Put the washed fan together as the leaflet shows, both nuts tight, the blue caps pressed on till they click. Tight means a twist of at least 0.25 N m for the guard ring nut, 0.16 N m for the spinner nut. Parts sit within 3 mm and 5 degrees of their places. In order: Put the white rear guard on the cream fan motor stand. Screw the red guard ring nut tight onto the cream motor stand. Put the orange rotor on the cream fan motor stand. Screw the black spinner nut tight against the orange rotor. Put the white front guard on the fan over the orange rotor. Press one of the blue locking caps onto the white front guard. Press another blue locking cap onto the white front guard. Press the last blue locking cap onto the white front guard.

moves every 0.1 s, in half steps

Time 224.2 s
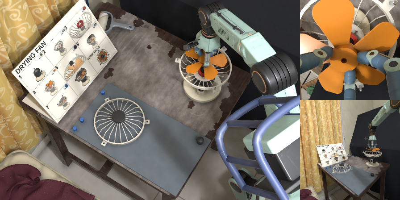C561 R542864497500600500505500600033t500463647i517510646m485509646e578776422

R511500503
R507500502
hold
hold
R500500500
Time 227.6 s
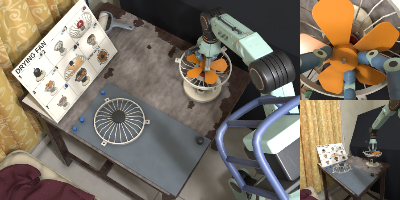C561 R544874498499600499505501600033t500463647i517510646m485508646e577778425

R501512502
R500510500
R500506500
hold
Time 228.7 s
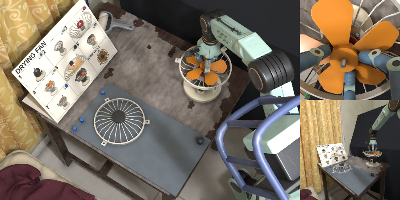C561 R544876498499600499505501600045t500457647i522513646m479511646e577779426

Rt500488500i525514499m480512500
Rt500496500i519510499
Rt500506500i505503500
Rt500508500i498499501m499501500
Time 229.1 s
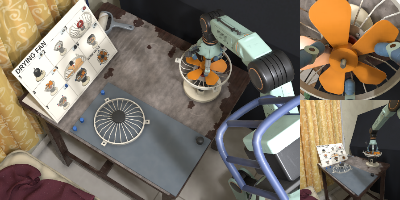C561 R544876498499600499505501600078t500452647i542524646m462522646e577779426

Ri496498501
hold
hold
hold
R499470498
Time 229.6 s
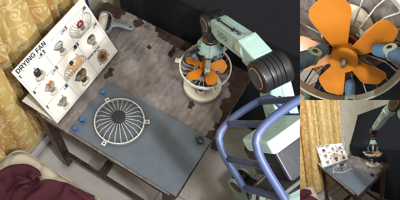C561 R544876498499600499505501600073t500456647i538522647m462522646e577779426

R497442490500498500500t500505500i496497500m504497500
R495436460500484500500
R492446427500466500500t500505500i496497500
R490468403500450500500t500505500i495498500m504498500
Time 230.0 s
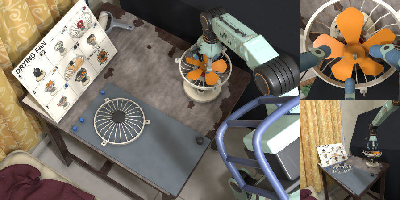C561 R542864490498600499492500600064t500460647i535520647m465520646e580772416

R489488393500438500500t500505500i495498500m504498500
R488498391500428500500t500504499i495497499m505498499
R490502391499420498500t500512497i485491495m515491496
R491514394499416498500t500501500i500499500m501499500
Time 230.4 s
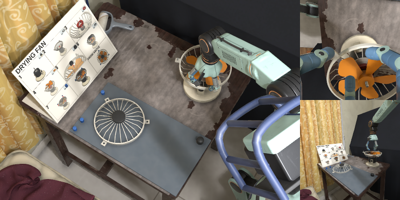C561 R540863466499600500442499582048t500468646i527516645m472516645e586765400

R490528397498414501500t500497501i503502501
R492544403498418501500
R491556409500420500500i503502501m497502501
R490568420500428500500
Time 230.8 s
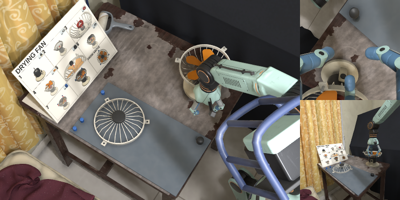C561 R539872444500600501405499531053t500465647i530517646m470517646e591763392

R491578430498436499500
R491586446498450499500
R494586462498464501500
R499570482499482502500
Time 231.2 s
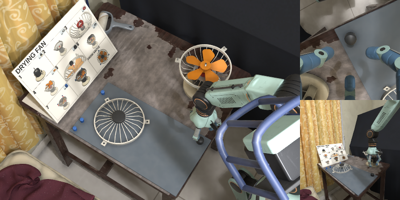C561 R537890432501600500400501491054t500465647i530518647m470517646e585765397

R503554495
R502530499
hold
hold
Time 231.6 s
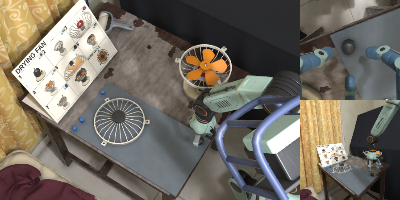C561 R537898431500600499401500489054t500465647i530518647m470517646e581767400

hold
R502526499
R502550499
R500552500
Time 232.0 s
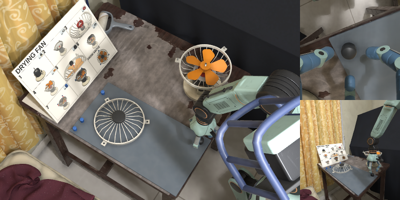C561 R537903431500600499401500489054t500465647i530518647m470517646e577768403

R500540500
R502528499
R502518501
R502510501
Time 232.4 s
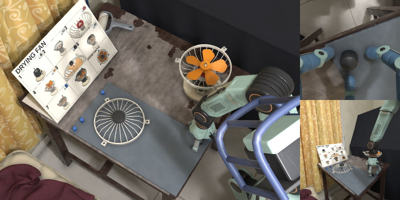C561 R538910431500600499401500489054t500465647i530518647m470517646e572771406

R502506499
hold
R500502500
hold
hold
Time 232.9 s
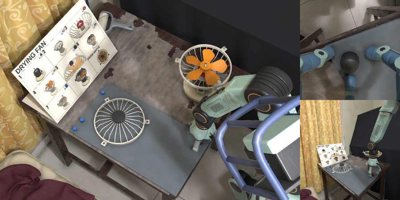C561 R538911431500600499401500489054t500465647i530518647m470517646e572772407

Rt500505500i495497500m504498500
hold
Rt500505500m504498500
Rt500505500i495497500m504498500
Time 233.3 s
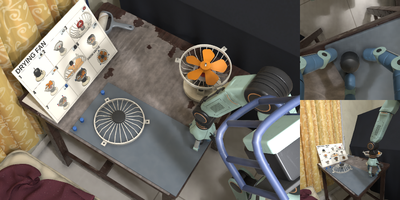C561 R538911431500600499401500489044t500470647i526515647m474515646e572772407

Rt500505500i495497500m504498500
Rt500505500m504498500
Rt500505500i495497500m504498500
Rt500505500i495497500m504497500
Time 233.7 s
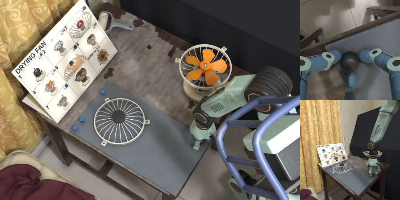C561 R538911431500600499401500489032t500477647i520512647m478513646e572772407

Rt500505500i495497500m504497500
Rt500505500i495497500m504497500
Rt500501500i499499500m501500500
Rt500505497i493496496m506496497
Rt500510495i487492492m513493493
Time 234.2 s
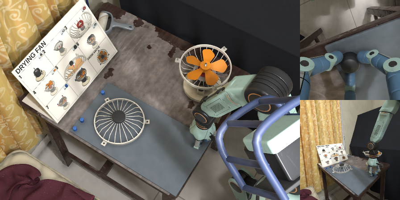C561 R538911431500600499401500489026t500479647i517510647m480511647e572772407

Rt500513494i483490490m517490491
Rm516491492
R500494500i485491492
R500470500502496499500
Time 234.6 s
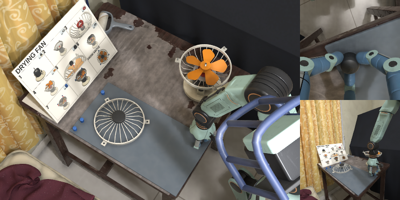C561 R538910431500600499401500489024t500480646i516509646m481510646e572772407

R501442502502490499500
R503418510500474500500
R503404520498454501500
R502402531499440498500
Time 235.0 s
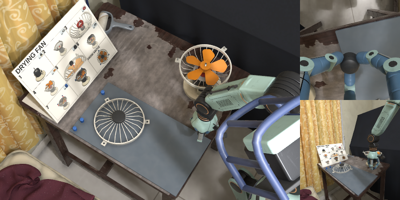C561 R538894433499600500405499470024t500480646i516509646m482510646e584765398

R502402543499430498500
R502408553499424498500
R505414561500420500500
R508424575500416500500
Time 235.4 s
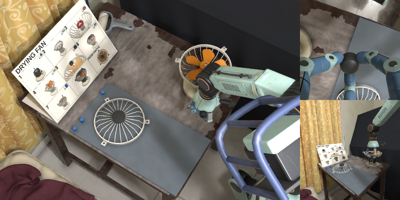C561 R539873444499600500436499423024t500480646i516509646m482510646e591763393

R510438587499416498500
R511456599501420498500
R510476603502426499500
R509490606502432499500
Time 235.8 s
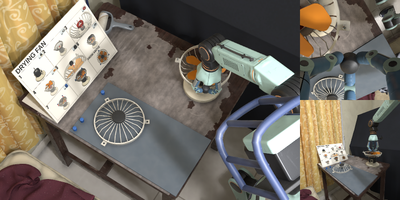C561 R541863465500600499492499400024t500480646i516509646m482510646e587765400

R507498606502442499500
R506502602502458499500
R505504594502476499500
R506506575502490499500
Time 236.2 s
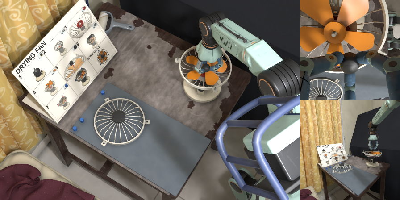C561 R543862487500600499524499403024t500480646i516509646m482510646e580771414

R504508553
R503512532
R500516516
R500516506
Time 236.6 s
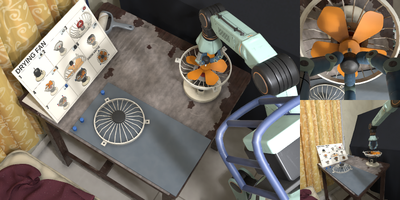C561 R543865495501600500525500403024t500480646i516509646m482510646e579775421

R501512502
R500508500
hold
R500502500
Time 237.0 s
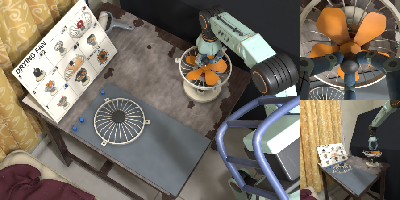C561 R543867495501600500525500403024t500480646i516509646m482510646e578775421

hold
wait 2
R502500499
R504502499
R504504499
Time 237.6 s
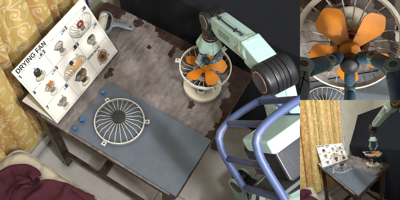C561 R544867495501600500525500403024t500480646i516509646m482510646e578775421

R502506499
R502506499
R502508499
R500508500
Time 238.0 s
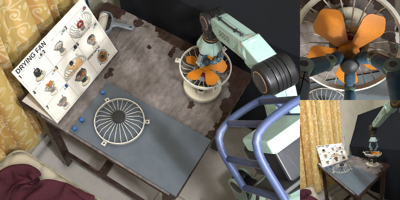C561 R544869495500600500525500403024t500480646i516509646m482510646e578775421

R498510501
R500510500
R500512500
R500508500
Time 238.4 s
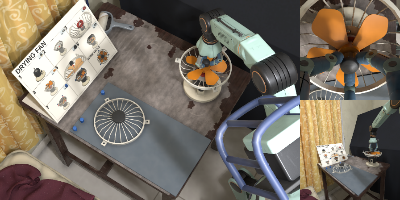C561 R544871495500600500525500403024t500480646i516509646m481510646e578776422

hold
hold
R502500499500506500500
R502500499500542500500
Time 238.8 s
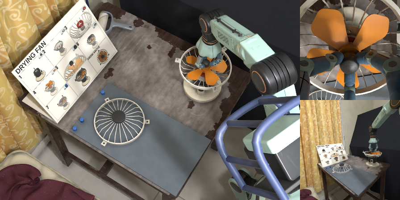C561 R544871495500600500523500403024t500480646i516509646m481510646e578776422

R502500499500582500500
R502500499500600500500t500513494i486492493
R500500500500604500500
R500500500500604500500
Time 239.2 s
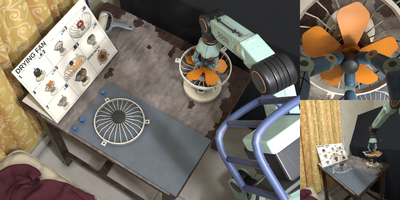C561 R544871495500600500456500410024t500481646i516509646m482511646e578776422

R502500499500604500500
R502500499500602500500
R502500501500604500500
R501500502500602500500
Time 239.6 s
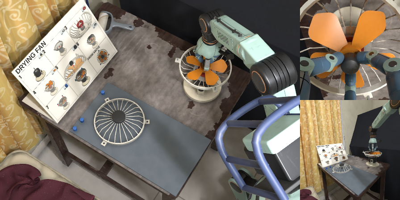C561 R544871495500600500405500469024t500481646i517510646m482511646e578776422

R500500500500602500500
R502500499500604500500
R502500501500604500500
R502500501500604500500
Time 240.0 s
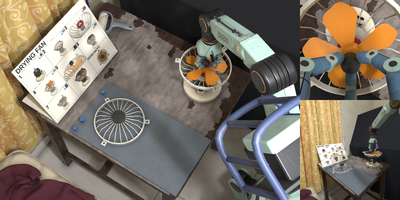C561 R543871495500600500411500546024t500481646i517509646m483512646e578776422

R502500499502602499500t500511495i484492492m514488492
R502500499502602499500
R502500499500604500500
R502500499500606500500
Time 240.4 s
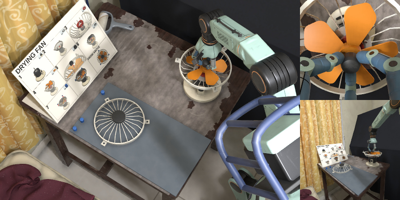C561 R543871495500600500469500595024t500481646i517509646m483512646e578776422

R502500501500604500500
R502500499500602500500
R504500499500602500500i483492491m513489492
R502500499500604500500
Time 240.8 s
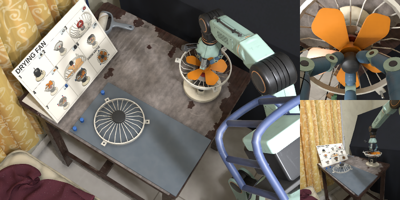C561 R543871495500600500546500589024t500481646i518509646m483511646e578776422

R502500499500604500500
R501500498500604500500
R501500498500604500500
R501500498500604500500i483494492m512490493
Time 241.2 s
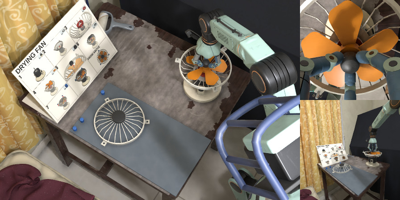C561 R543871495500600500595500530024t500481646i517509646m483511646e578776422

R501500498500604500500
R501500498500602500500
R501500498500604500500
R501498496498604501500
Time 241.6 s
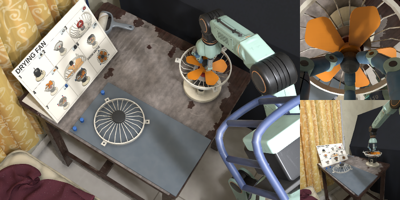C561 R543871495500600501588500453024t500480646i517509646m482510646e578776422

R501498496498596501500
R499500498500558500500
R499498498500520500500
hold
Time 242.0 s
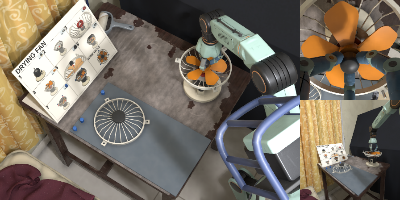C561 R544871495500600500558500419024t500480646i516509646m482510646e578776422

hold
R500500500500500500500
hold
hold
